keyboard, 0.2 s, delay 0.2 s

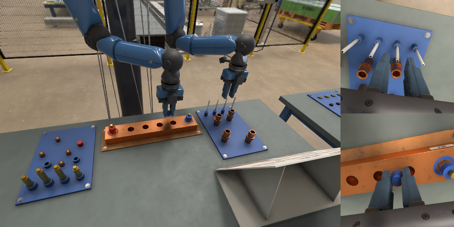R 16 458 539, -1 100 0, 96 1 26, 19. L 287 427 644, 0 100 0, 96 0 26, 26. Base. Camera 539, 3 65 76, 100 -5 0

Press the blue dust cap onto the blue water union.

R> d31 r3 w3 x10
